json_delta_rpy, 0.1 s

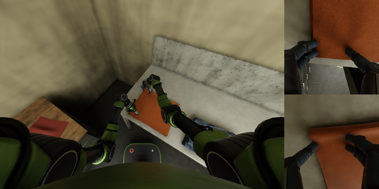R 680 -49 27, 0 -3 -100, -51 -86 2, 55, tips 0 -37 145, 12 36 147, -12 36 146. L 436 85 25, 1 -4 -100, -46 -89 3, 55, tips 0 37 145, 12 -36 146, -12 -36 146. Base. Head 0 57. Camera 104 0 862, 54 0 -84, 0 -100 0

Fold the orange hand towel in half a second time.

{"right": {"position": {"x": -0.1, "y": 0.0, "z": -1.4}}, "left": {"position": {"x": 0.0, "y": 0.2, "z": -0.9}}}
